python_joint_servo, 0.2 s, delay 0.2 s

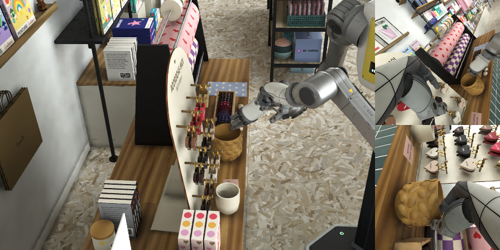R joints -27 23 -11 129 -31 -50 4, 412 -435 97, 33 -64 -69, 94 26 21, 0, tips 17 41 134, 18 55 135, 7 48 68, -11 47 60. L joints 60 23 -40 114 76 -66 -8, 538 -141 360, 5 -35 -94, 6 94 -35, 19, tips 15 -26 134, 17 -76 136, 7 -47 80, -11 -44 71. Torso joints 905. Camera 1416 676 1140, -48 -67 -56, -79 61 -6
right.servo_j([-0.474, 0.404, -0.188, 2.255, -0.535, -0.866, 0.076])
right.gripper.move(0.000)
right.move_thumb(0.017, 0.041, 0.134)
right.move_index(0.018, 0.055, 0.135)
right.move_middle(0.007, 0.048, 0.068)
right.move_ring(-0.011, 0.047, 0.060)
left.servo_j([1.041, 0.410, -0.703, 1.990, 1.332, -1.153, -0.143])
left.gripper.move(0.019)
left.move_thumb(0.015, -0.026, 0.134)
left.move_index(0.017, -0.076, 0.136)
left.move_middle(0.007, -0.047, 0.080)
left.move_ring(-0.011, -0.044, 0.071)
torso.move(0.905)

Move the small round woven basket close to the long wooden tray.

right.servo_j([-0.478, 0.398, -0.186, 2.245, -0.540, -0.852, 0.080])
right.move_thumb(0.018, 0.059, 0.126)
right.move_index(0.021, 0.038, 0.127)
left.servo_j([1.047, 0.400, -0.714, 1.976, 1.345, -1.152, -0.188])
left.gripper.move(0.020)
left.move_index(0.017, -0.076, 0.135)
left.move_ring(-0.011, -0.043, 0.071)
